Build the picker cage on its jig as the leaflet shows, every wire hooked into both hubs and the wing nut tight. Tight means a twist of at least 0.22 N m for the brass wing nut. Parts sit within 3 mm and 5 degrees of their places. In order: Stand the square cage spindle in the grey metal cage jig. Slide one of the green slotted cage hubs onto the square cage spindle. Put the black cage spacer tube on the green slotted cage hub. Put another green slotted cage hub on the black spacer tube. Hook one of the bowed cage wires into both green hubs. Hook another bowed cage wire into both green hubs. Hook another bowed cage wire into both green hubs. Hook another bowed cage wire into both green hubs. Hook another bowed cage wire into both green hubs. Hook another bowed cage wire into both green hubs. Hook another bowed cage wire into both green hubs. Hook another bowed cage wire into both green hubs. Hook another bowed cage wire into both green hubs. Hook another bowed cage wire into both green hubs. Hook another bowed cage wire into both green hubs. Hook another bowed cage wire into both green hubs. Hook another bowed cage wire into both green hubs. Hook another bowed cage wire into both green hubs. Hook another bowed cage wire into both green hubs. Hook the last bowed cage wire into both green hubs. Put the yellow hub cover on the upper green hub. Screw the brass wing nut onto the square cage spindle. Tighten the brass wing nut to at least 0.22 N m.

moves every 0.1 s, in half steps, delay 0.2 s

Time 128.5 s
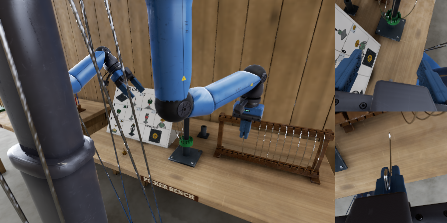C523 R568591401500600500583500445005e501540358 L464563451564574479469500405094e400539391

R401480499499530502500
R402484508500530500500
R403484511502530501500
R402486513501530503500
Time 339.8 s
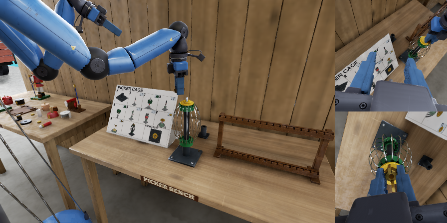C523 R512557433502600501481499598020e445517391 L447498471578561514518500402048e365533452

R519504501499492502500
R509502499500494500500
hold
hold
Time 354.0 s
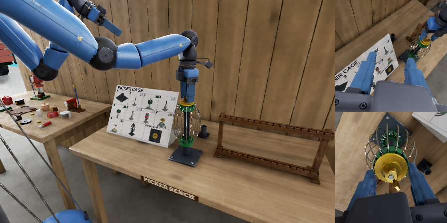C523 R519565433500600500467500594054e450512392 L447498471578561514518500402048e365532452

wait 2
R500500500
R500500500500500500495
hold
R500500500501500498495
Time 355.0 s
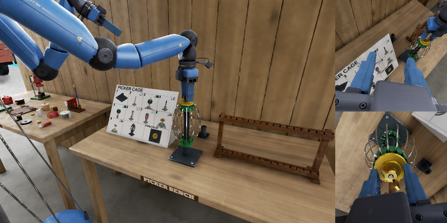C523 R519565433501600500467500594035e450512392 L447498471578561514518500402048e365533452

R500500500
R500500500500500500495
hold
R500498500500500500495
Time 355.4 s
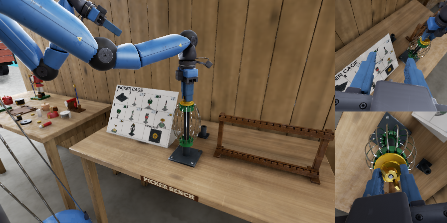C523 R519565433500600500467500594025e450512392 L447498471578561514518500402048e365532452

hold
R498500499500500500495
R498500499
R498500499500500500495
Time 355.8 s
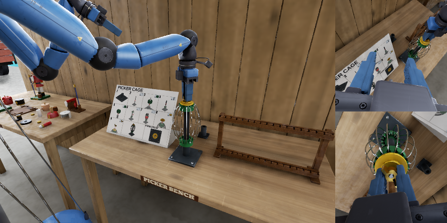C523 R519565433500600500467500594019e450512392 L447498471578561514518500402048e365532452

hold
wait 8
R500500500500508500500
R500502500500522500500
R500502500500536500500
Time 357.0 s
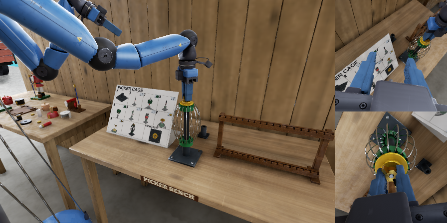C523 R519565433501600500467500594019e450512392 L447498471578561514518500402048e365532452

R500502500502546501500
R500502500502564501500
R500502500500588500500
R499502502500602500500
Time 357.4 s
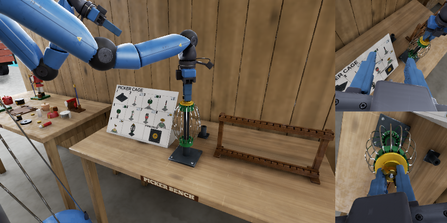C523 R519565433500600500497500600019e450512392 L447498471578561514518500402048e365532452

R499502502502606501500
R499502502502606501500
R499502502502606501500
R499502502500608500500
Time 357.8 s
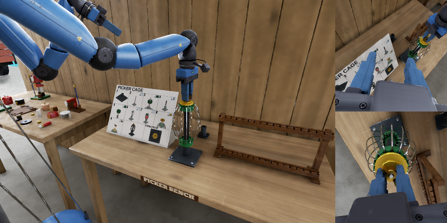C523 R519565433500600500568500574019e450512392 L447498470578561514518500402048e365533452

R499502502500608500500
R502502501502606501500
R502502501502606501500
R502502501502608501500
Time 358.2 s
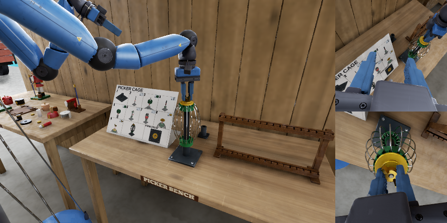C523 R519565433501600500600499501019e450512392 L447498470578561514518500402048e365533452

R502502501502608501500
R502502501502608501500
R502502501500606500500
R500502500500606500500
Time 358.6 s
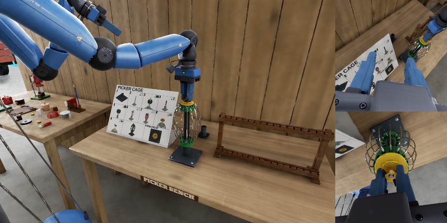C523 R519565433500600500569500427019e450512392 L447498471578561514518500402048e365532452

R500502500502608501500
R502500501502608501500
R502500501500606500500
R500500500500606500500
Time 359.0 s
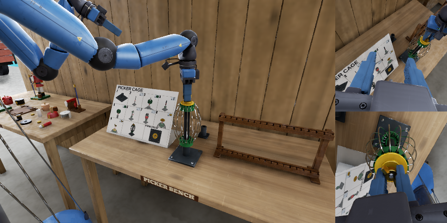C523 R519565433500600500494500400019e450512392 L447498471578561514518500402048e365533452

R500500500500606500500
R500500500500606500500
R501500498500606500500
R501500498501606498500
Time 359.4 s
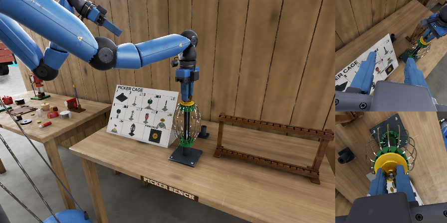C523 R519565433500600500423500436019e450512392 L447498471578561514518500402048e365533452

R500500500501606498500
R500500500500606500500
R502500501500606500500
R502500501500594500500
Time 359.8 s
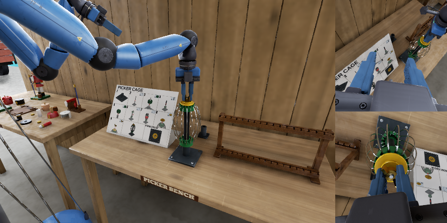C523 R519565433500600500401500512019e450512392 L447498471578561514518500402048e365532452

R500500500500572500500
R500500500501546498500
R500500500501520498500
hold
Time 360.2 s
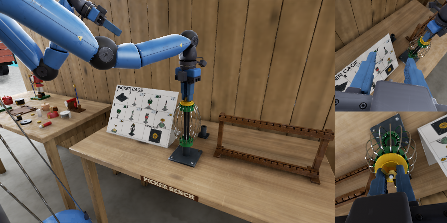C523 R519565433500600500428500569019e451511393 L447498471578561514518500402048e365532452

hold
R500500500500500500535
hold
hold
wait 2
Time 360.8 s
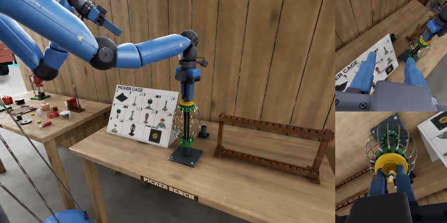C523 R519565433500600500431500572019e451512392 L447498471578561514518500402048e365532452

hold
hold
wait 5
R498500499500496500500
R498500499500478500500
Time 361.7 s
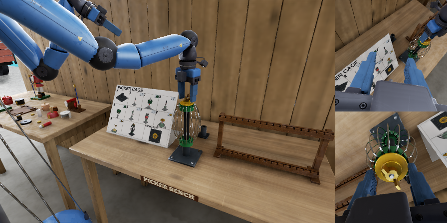C523 R519565433500600500431500572054e450512392 L447498471578561514518500402048e365532452

R500498500500454500500
R500498500500428500500
R498498499500408500500
R498500499500400500500
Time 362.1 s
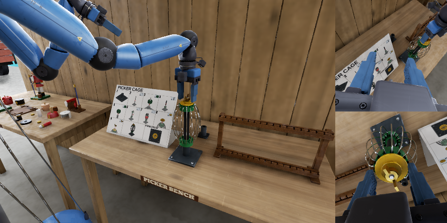C523 R519565433500600500419500559054e450512392 L447498471578561514518500402048e365532452

R500500500500398500500
R500500500500398500500
R500498500500398500500
R498498499500396500500
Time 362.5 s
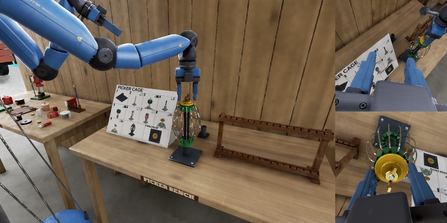C523 R519565433500600500401500488054e450512392 L447498471578561514518500402048e365532452

R498500499500398500500
R500500500500398500500
R500500500500398500500
R500498500500398500500
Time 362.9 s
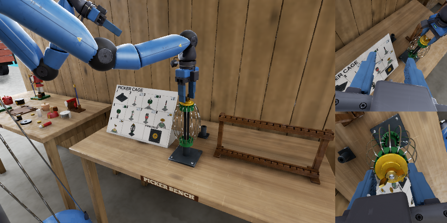C523 R519565433500600500439500421054e450512392 L447498471578561514518500402048e365532452

R500498500500398500500
R500498500500398500500
R499500497500398500500
R498500499500398500500
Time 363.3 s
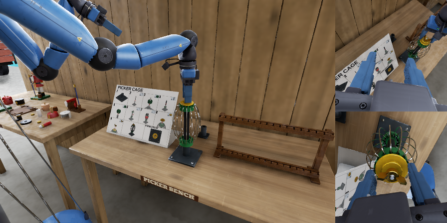C523 R519565433500600500513500401054e450512392 L447498471578561514518500402048e365532452

R500500500500398500500
R500498500498398499500
R500498500499402497500
R500500500500420500500
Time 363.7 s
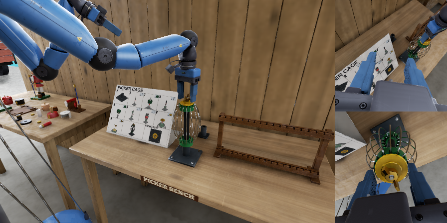C523 R519565433500600501580501440054e450512392 L447498471578561514518500402048e365532452

R500500500500442500500
R500498500500468500500
hold
hold
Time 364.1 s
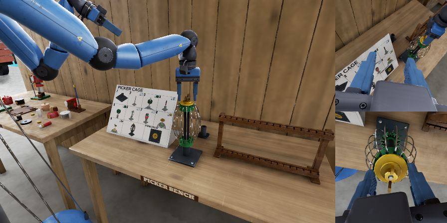C523 R519565433500600500600500497054e450512392 L447498471578561514518500402048e365532452

R500500500500502500495
hold
hold
R498500499500500500495
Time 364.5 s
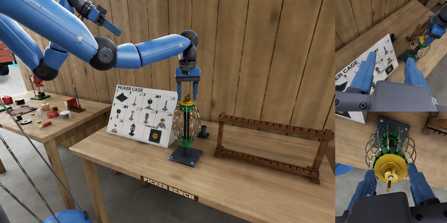C523 R519565433500600500600500501054e450512392 L447498471578561514518500402048e365532452

hold
R500498500500500500495
R500498500
R500500500500500500495
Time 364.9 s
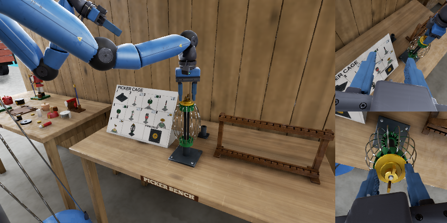C523 R519565433500600500600500501045e450512392 L447498471578561514518500402048e365532452

hold
R500498500500500500495
hold
R498498499500500500495
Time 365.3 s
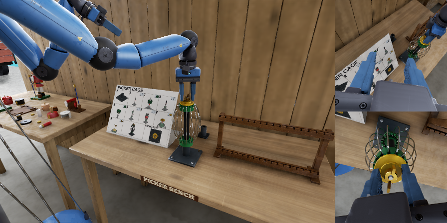C523 R519565433500600500600500501035e450512392 L447498471578561514518500402048e365532452

R498500499
R500500500500500500495
hold
R500500500500500500495
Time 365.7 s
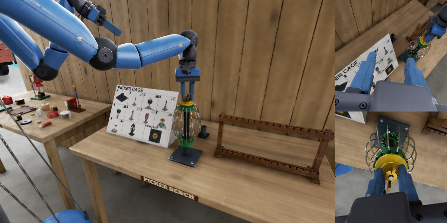C523 R519565433500600500600500501025e450512392 L447498471578561514518500402048e365532452

hold
R500500500500500500495
hold
hold
hold
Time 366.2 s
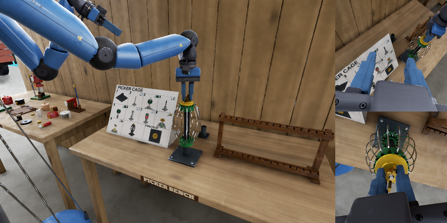C523 R519565433500600500600500501019e451512392 L447498471578561514518500402048e365532452

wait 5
R500500500501502498500
R500500500501514498500
R500500500500528500500
R500502500500540500500
R500502500500550500500
R500502500500570500500
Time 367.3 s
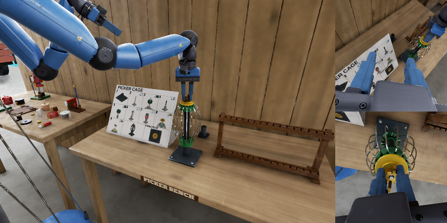C523 R519565433500600500599500490019e450512392 L447498471578561514518500402048e365532452

R500502500500590500500
R500502500500598500500
R500502500500600500500
R500502500502600501500
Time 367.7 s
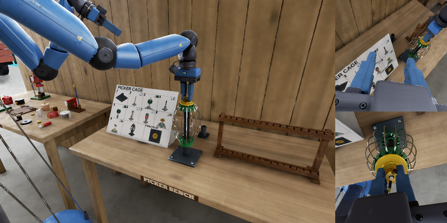C523 R519565433500600500581500441019e450512392 L447498471578561514518500402048e365532452

R500502500502598501500
R500502500500598500500
R500502500500598500500
R500502500500600500500
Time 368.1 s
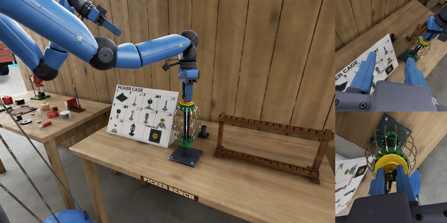C523 R519565433500600500517500401019e451512392 L447498471578561514518500402048e365533452

R500500500500600500500
R500500500500600500500
R499500502500600500500
R499500502500598500500
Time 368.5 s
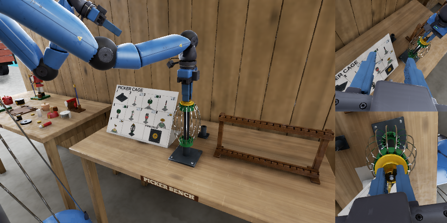C523 R519565433500600500444500417019e451512392 L447498471578561514518500402048e365533452

R499500502501598498500
R499500502501600498500
R500500500502600501500
R500500500502598501500
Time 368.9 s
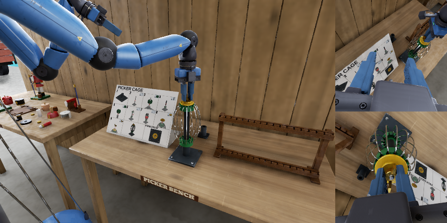C523 R519565433500600500402500479019e450512392 L447498470578561514518500402048e365532452

R501500503500596500500
R499500502500578500500
R500500500501556498500
R500500500501530498500
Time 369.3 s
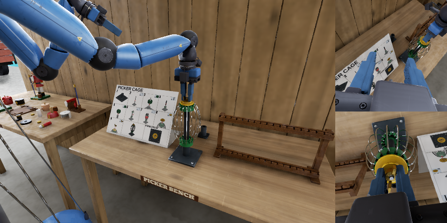C523 R519565433500600500415500552019e450512392 L447498471578561514518500402048e365532452

hold
hold
R500500500500500500500
hold
